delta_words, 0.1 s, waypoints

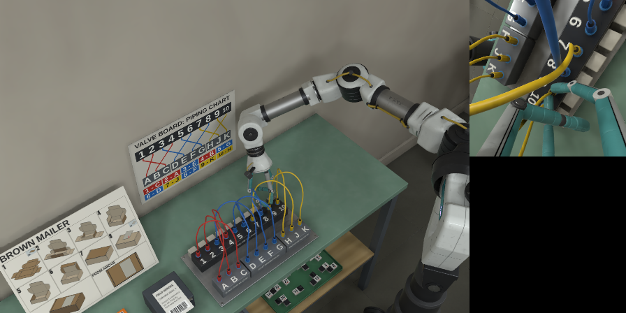R 93 1480 1125, 23 92 -31, -54 39 75, 38, tips 0 53 155, 9 7 200, -9 7 200. Base. Camera 1565, -1 74 67, 100 2 0

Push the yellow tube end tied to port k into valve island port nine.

R down 2 tipright 1 close 2t500500500i495484496m504484495 B500500500
